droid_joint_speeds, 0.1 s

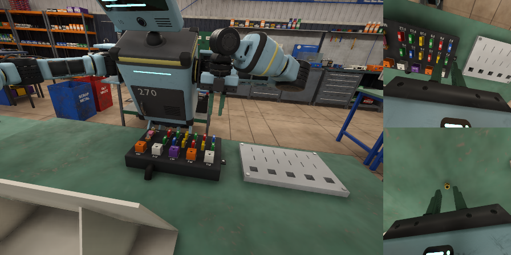R joints 116 36 -84 59 -95 93 -136, 652 -334 47, 0 -1 -100, 36 93 -1, 28. L joints 127 68 -72 132 -71 106 -113, 360 291 171, 0 0 -100, 0 100 0, 21. Torso joints 375. Base. Camera 905 290 371, -89 -12 -44, -16 98 6

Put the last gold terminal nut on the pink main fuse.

[-0.03, 0.02, 0.00, 0.04, -0.01, -0.02, 0.02, 0.74, 0.00, 0.00, 0.00, 0.00, 0.00, 0.00, 0.00, 0.82, 0.000, 0.000, 0.000, 0.00]
